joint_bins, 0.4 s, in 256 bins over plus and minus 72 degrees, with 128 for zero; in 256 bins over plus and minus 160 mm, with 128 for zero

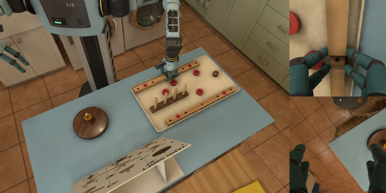R joints 93 43 -64 109 -78 115 159, 411 -156 1106, 0 0 -100, 0 100 0, 112, tips 19 -66 131, 19 66 131, -19 66 131, -19 -66 131. L joints 93 134 -117 128 72 -72 30, 186 491 824, 0 0 -100, -85 -53 0, 23, tips 19 19 130, 19 -21 131, -19 -21 131, -19 19 131. Torso joints 680. Base. Camera 903 401 1689, -55 -3 -83, -6 100 1

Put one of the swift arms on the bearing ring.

128 128 128 128 128 128 128 255 128 128 128 128 128 128 128 128 128 128 128 128 127 129 134 131 131 123 128 20 128 128 128 128 128 128 128 128 128 128 128 128 128 128 128 128
